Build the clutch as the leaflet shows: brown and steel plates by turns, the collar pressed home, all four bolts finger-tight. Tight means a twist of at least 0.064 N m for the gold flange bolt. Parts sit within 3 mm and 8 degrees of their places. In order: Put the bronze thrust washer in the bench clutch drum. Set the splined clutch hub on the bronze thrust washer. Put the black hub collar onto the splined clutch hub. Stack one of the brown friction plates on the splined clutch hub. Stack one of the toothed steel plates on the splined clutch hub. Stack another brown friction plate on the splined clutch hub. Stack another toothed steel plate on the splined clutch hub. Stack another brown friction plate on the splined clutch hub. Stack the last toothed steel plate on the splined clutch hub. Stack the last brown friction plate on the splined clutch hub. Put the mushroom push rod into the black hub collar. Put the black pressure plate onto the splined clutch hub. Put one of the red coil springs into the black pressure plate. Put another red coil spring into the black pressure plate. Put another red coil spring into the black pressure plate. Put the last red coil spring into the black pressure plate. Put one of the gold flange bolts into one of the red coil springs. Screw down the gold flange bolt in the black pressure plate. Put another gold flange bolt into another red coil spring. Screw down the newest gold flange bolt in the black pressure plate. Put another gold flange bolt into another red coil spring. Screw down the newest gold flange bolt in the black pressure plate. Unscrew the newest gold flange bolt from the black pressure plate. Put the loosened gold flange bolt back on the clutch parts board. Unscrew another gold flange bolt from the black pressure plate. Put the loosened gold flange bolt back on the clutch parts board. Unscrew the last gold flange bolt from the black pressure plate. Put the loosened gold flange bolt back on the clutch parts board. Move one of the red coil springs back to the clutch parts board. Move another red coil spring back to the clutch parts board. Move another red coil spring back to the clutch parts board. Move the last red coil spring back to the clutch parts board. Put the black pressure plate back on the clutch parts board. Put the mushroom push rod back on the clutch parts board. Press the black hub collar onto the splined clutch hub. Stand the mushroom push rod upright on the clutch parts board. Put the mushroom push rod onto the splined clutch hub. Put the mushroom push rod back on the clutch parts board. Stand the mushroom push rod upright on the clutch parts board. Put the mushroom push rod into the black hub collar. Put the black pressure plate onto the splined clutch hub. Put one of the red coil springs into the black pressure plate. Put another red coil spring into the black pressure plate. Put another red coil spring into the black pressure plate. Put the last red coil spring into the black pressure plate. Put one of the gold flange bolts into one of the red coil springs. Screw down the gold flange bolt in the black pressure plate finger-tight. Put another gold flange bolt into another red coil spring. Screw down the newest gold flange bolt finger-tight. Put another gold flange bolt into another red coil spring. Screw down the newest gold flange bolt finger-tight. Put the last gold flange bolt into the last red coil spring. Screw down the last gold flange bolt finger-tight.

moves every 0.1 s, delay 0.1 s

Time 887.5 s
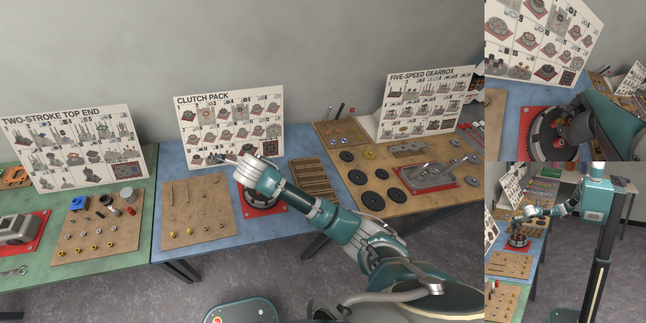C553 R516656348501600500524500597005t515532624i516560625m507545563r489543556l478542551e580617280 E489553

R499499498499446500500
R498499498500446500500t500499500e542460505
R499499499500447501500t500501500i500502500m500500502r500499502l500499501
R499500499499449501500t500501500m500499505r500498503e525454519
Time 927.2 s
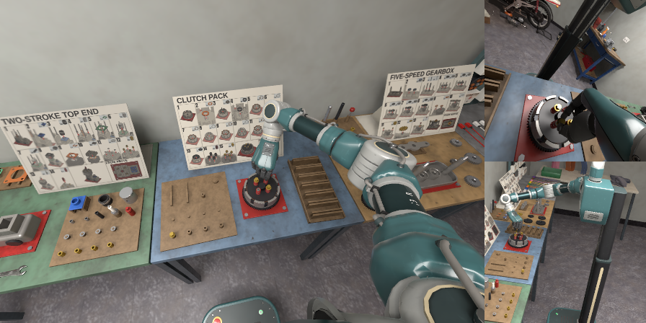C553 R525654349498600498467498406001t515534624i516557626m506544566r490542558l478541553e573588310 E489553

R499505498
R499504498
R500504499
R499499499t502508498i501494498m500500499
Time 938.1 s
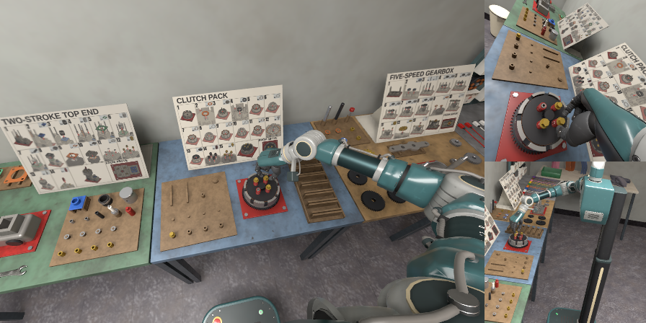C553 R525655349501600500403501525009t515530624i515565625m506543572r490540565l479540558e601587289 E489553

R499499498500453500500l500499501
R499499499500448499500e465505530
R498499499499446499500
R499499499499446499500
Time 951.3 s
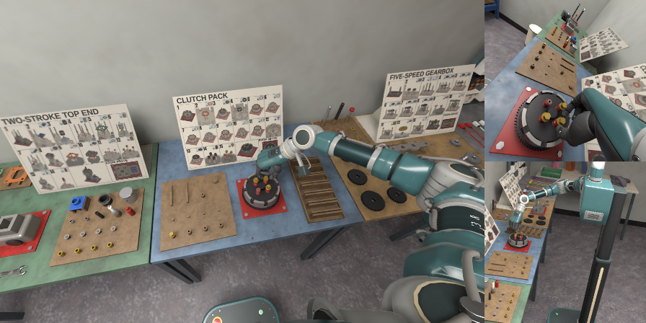C553 R525656349500600500400500491010t515529624i515564626m507544572r490541565l479539559e596585296 E489553

R498499499499446499500m500500502
R499499499499446500500
R500499498499446499500m500500501
R501500499500446498500e457494525
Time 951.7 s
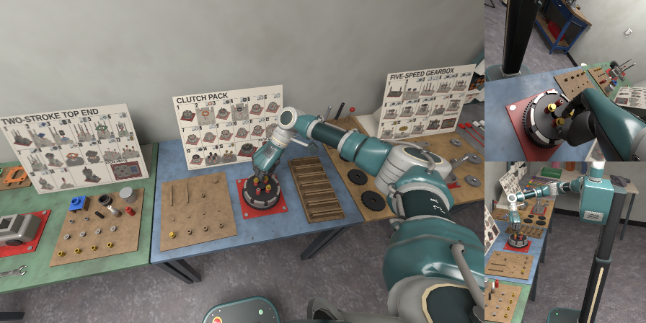C553 R525656349499600500436499423010t515529624i515564626m506544574r490540566l479540559e579586308 E489553

R500500499500446498500
R500500499500446499500
R500500499500446499500
R501500499500458498500e481492509
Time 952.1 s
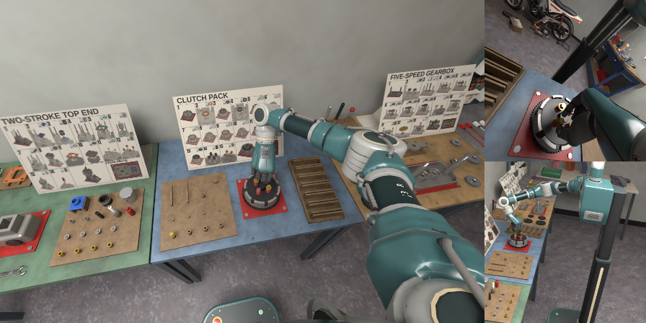C553 R525656349499600499511500401009t515529624i515564626m506544574r490540566l479540559e566583315 E489553

R500499499500479498500
R500499500
R500500500501499499500
hold
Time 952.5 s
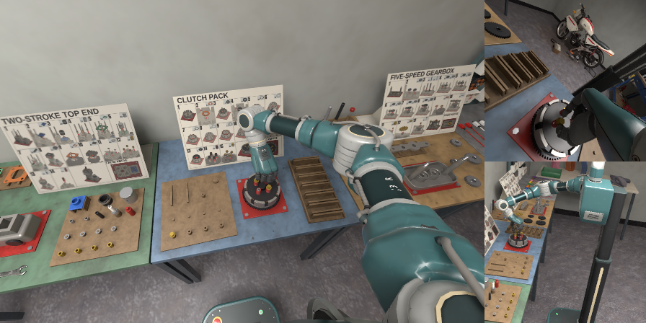C553 R525656349500600499539499408009t515529624i515564626m506544574r490540566l479540559e564582316 E489553

hold
R499499498500501500500t500505500i500494500
R499499498500503500500
R500499499501505500500t500505500i501494500
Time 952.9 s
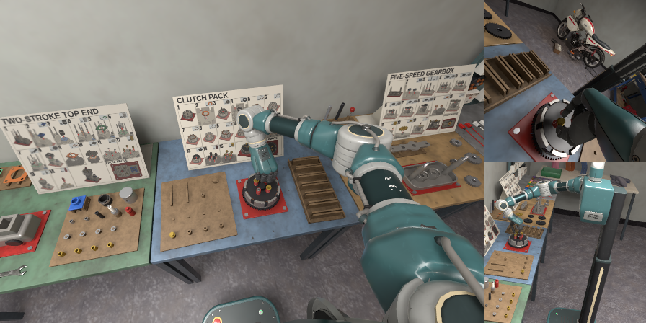C553 R525656349500600499538499408006t515532624i515561626m506544574r490540566l479540559e564582316 E489553

R500499499501508500500t500505500i501494500
R499500499500517500500t500505500i500498500
R499500499500529500500t500503499i500495498
R499500499500542500500t501507497i501490496m500500498r500500498l500500498
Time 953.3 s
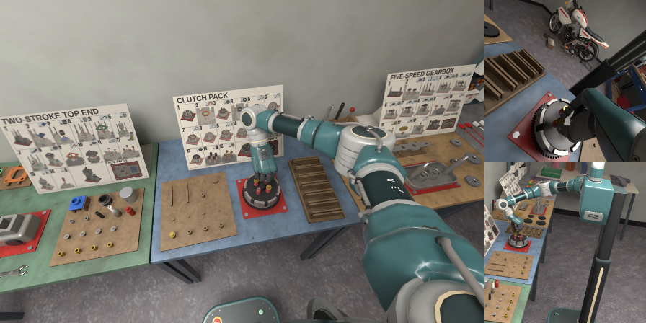C553 R525656349501600500524500403001t515535625i516558627m506544574r490540566l479540559e565582316 E489553

R499500499501551500500t502511496i503486495m500500497r500500497e527506487
R499500499501554501500m500500497r500500497l501500497
R499500499501555501500i502488496m500500497r500500497
R499500499501555501500m500500497r500500497l501501498e543502475
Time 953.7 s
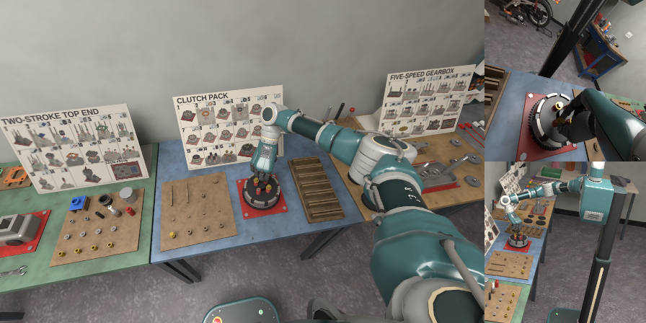C553 R525656349501600500447500415000t515535624i517557626m506544571r490540563l479540557e580586307 E489553

R499500499501555501500m500500497r500500497l500500498
R499500499501556501500
R499500499501555500500m500500497r500500497l500500498
R499500499501548500500e529490477
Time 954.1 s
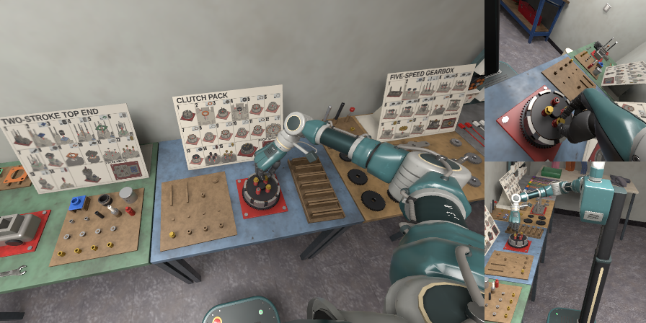C553 R524656349501600499402501482000t515535624i516557626m506544568r490540560l479540554e597585295 E489553

R499500499502540501500m500500497r500501497l500501498
R499500499502537501500
R499500498501536500500t502511496m500500497l500501498e512503484
R498500498500536500500m500501498r499501499e507516481
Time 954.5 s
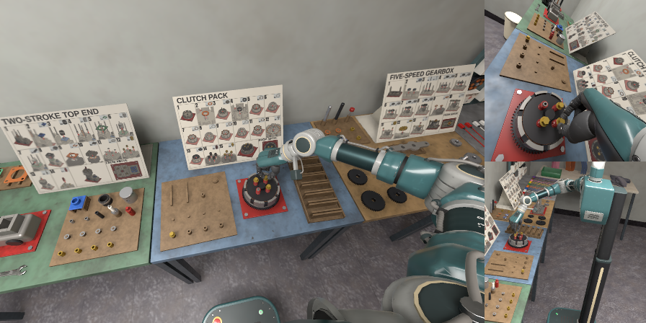C553 R525656350501600500409501541001t515535624i516557626m506544565r490541557l478541552e604582288 E489553

R498500498500537501500e501527479
R498500498501540500500e494539476
R498500499501545500500t503512496i501490496r500502499l500501500e485547476
R499500499501551500500
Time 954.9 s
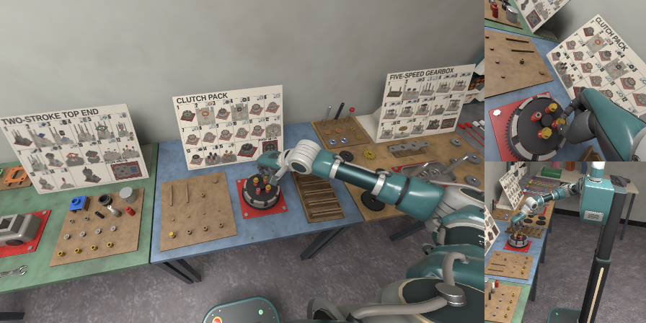C553 R524656349501600499445501584001t514534624i516556626m506545563r490542556l478541551e601598279 E489553

R499500499501554500500
R499499499501556500500
R498499499500556500500
R498499499500556499500t504512497e444532510
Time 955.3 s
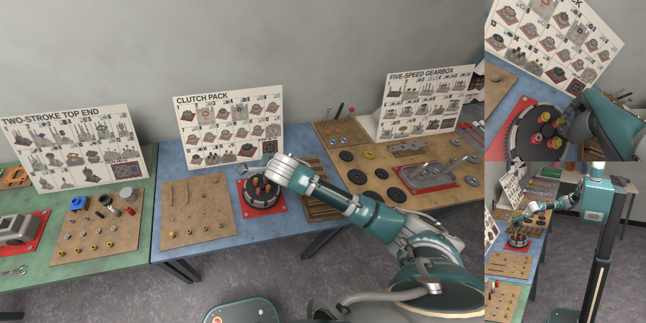C553 R525656350499600500522500598001t514534624i516557625m506545563r490543556l478542551e585615277 E489553

R498499499500556499500
R498499498499542499500
R497499498499519499500
hold
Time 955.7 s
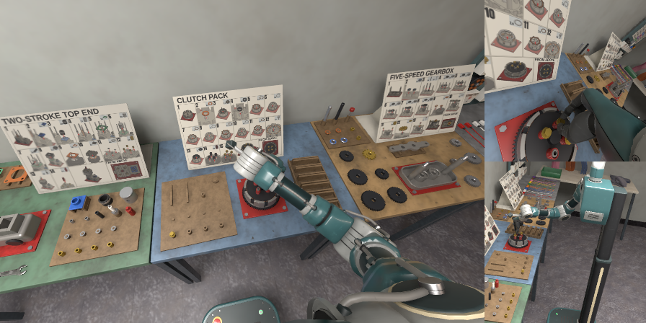C553 R525656349500600500578500562001t515535624i516557625m506545563r490543556l478542551e568622281 E489553

hold
R499499498499497499500t502508498i501492498
R499499498500491500500t500502499i500498499
R500499499500474500500t500499500i500501500e530489496
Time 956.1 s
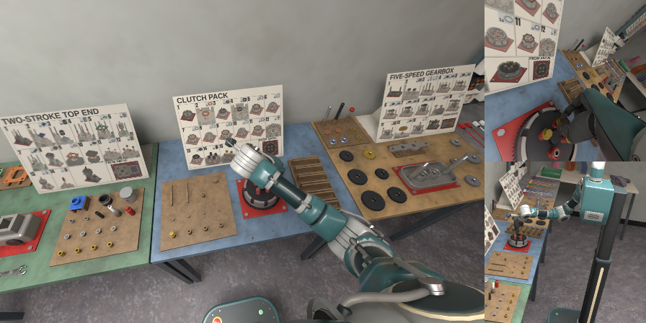C553 R525656349501600500578500563001t515535624i516557626m506545563r490543556l478542551e568622281 E489553

R500499499499457500500t500498500
R500499498499448500500t500498500i500501500
R499498498500446500500t500498500i500502500e553466493
R499499498500446500500t499496500i499505500m500500502r500499502l500499501
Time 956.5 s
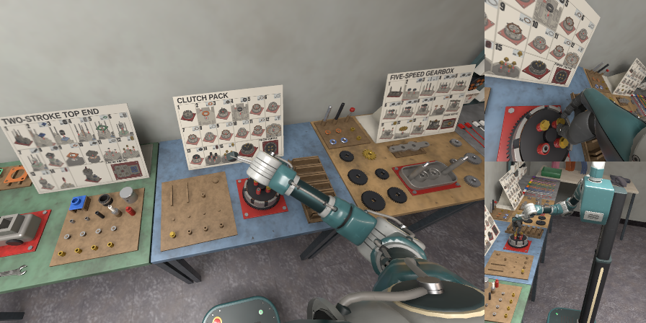C553 R525656349501600499524500597005t515532624i516560626m506545563r490543556l478542551e589612277 E489553

R499499499500446500500t500497500i499505499m500498504r500498504l500499502
R499500499499446501500t500499500i499503500m500499503r500497505l501498505
R498499498499448501500i500501500m500499506r500499506l501499503e525452518
R499499499500455501500m500500505l501499505e517450525
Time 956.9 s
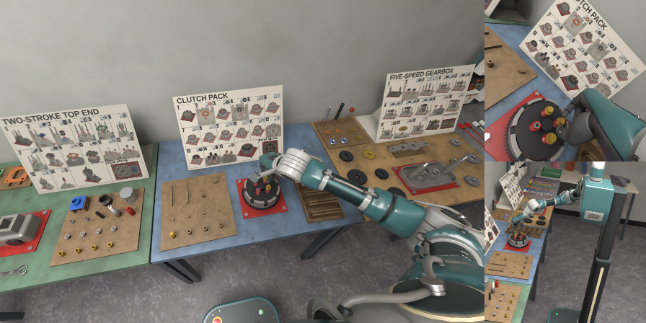C553 R525656349502600499456502590010t515529624i515564625m506544567r490541559l478541553e600600278 E489553

R501499500500461501500r500501503e507458524
R502499500499464501500m500500502r500500502l501499503e499473519
R501498500499464500500m500500502r500500502l500500501
R499499499500463500500m500500502l500500501
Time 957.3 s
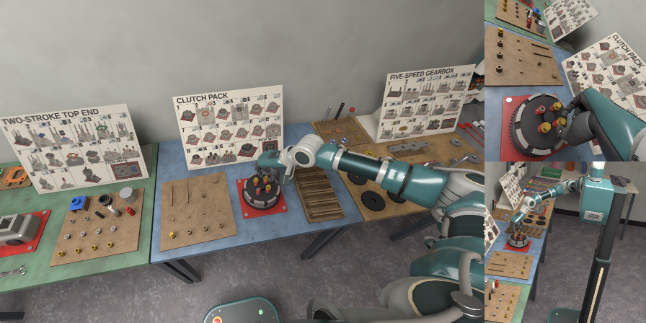C553 R525656349501600500409501542009t515530624i515565626m506543572r490541565l479539559e603582289 E489553

R498499499500462501500m500500502r500499501l500500501
R499499499499456500500
R499499499499449500500
R498499499499446500500e461505531
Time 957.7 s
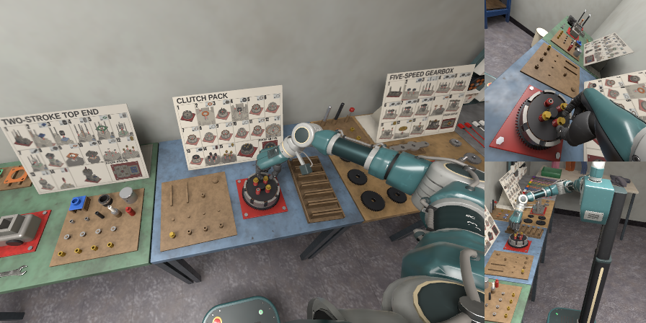C553 R525656349501600500402501481009t515530624i515565626m507543574r490540566l479539560e593586297 E489553

R499499499500446500500
R500499499500446499500
R500499498500446498500
R499500498500446498500e458493524
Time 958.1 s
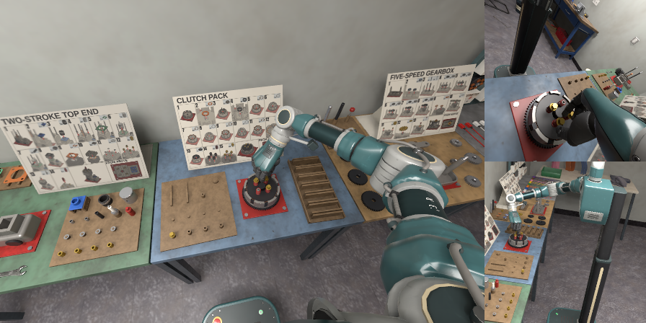C553 R525656349499600500445500417009t515530624i515565626m507543574r490540566l479539560e577586309 E489553

R500500499500446498500
R501500500500446498500
R501500500500450498500
R500500499500468498500
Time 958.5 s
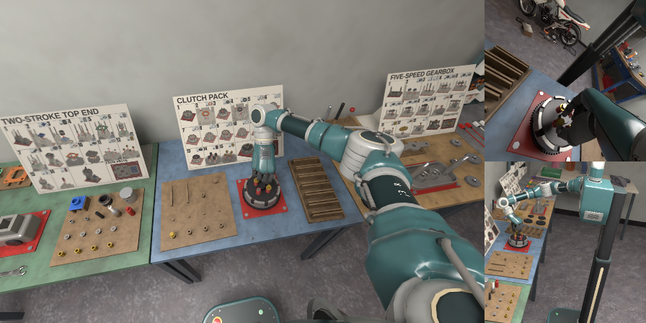C553 R525656348499600500521500402009t515530624i515565626m507543574r490540566l479539560e565583315 E489553

hold
R500500499500498499500
hold
hold
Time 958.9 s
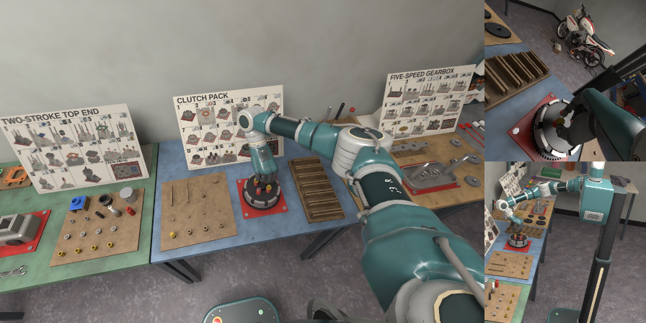C553 R525656349500600499539499408009t515530624i515565626m507543574r490540566l479539560e564583316 E489553

R499499499501501500500t500503500i500496500
R500499499501502500500t500505500i500494500
R500499498500504500500t500505500i501494500
R500500498500508500500t500505500i501494500
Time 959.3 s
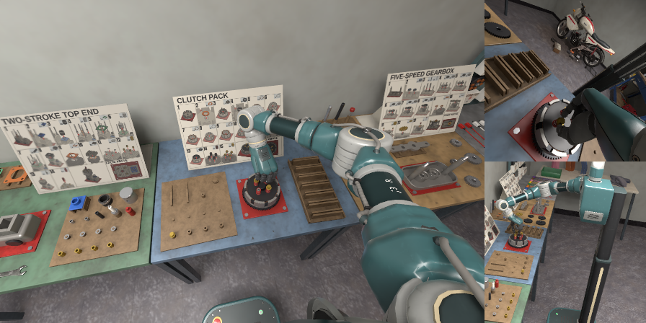C553 R525656349500600500537500407004t515533624i515560626m507543574r490540566l479539560e564583315 E489553

R499500499500518500500t500500499i501494500e503500499
R499500499501529500500t500503499i500497499
R499500499501542500500t501508498i501493497m500500499r500501499l500500499
R499500499501551501500t502512496i502490495m500500497r500500497l501500497
